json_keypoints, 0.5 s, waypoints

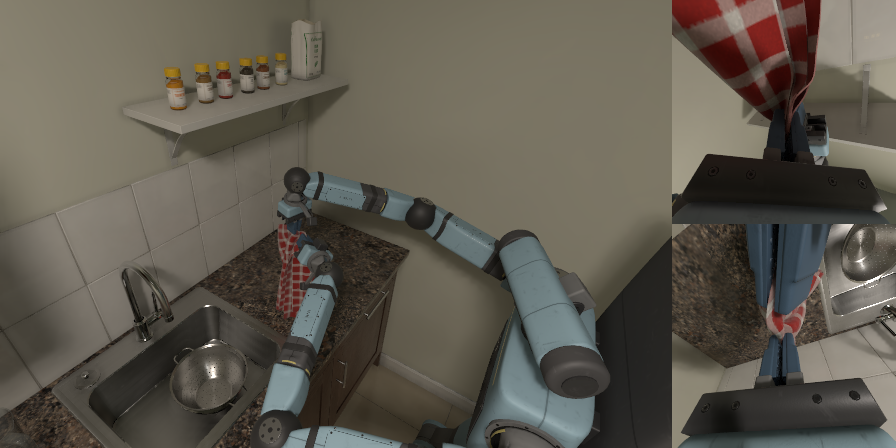R 788 -87 1287, 10 -1 -100, 23 97 1, 3. L 726 -59 1279, 87 -50 0, 42 74 53, 4. Camera 200 655 1921, 42 -72 -54, -84 -53 6
{"right": {"points": [775.7, -85.8, 1406.6, 784.9, -98.6, 1287.0, 790.1, -76.2, 1287.3]}, "left": {"points": [622.0, 0.8, 1278.1, 731.3, -49.7, 1285.1, 721.0, -67.8, 1272.2]}}

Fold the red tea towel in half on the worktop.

{"right": {"points": [784.4, -82.4, 1406.1, 793.3, -97.0, 1286.7, 799.4, -73.3, 1286.8]}, "left": {"points": [615.6, -12.3, 1287.8, 728.7, -53.5, 1292.6, 721.2, -70.0, 1284.2]}}
